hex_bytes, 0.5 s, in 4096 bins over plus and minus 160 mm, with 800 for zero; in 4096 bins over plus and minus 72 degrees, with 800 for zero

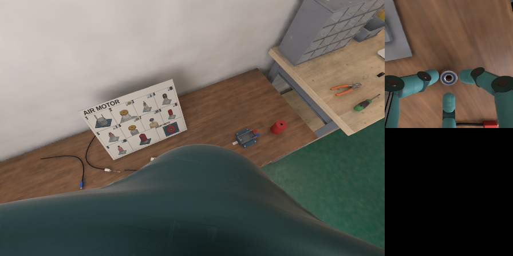R -52 811 122, 0 100 0, -53 0 -85, 33, tips 0 -25 153, 21 12 152, -22 12 152. Base. Camera 839, 0 90 44, 100 0 0

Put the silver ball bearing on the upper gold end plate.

8047FF88A800800800C69800800800800800800800800800800800800
